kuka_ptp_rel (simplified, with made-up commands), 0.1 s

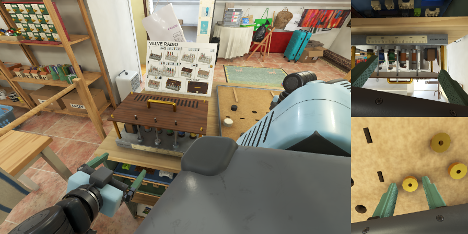R joints -45 42 81 101 77 -96 -66, 79 -702 879, 0 0 -100, -49 87 0, 45. L joints 108 14 -98 117 -156 40 -130, 411 -170 954, 33 -83 -45, 94 26 20, 110. Torso joints 406. Base. Head -55 40. Camera 163 -70 1321, 44 -63 -64, -82 -57 0

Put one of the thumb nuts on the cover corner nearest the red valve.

; hold
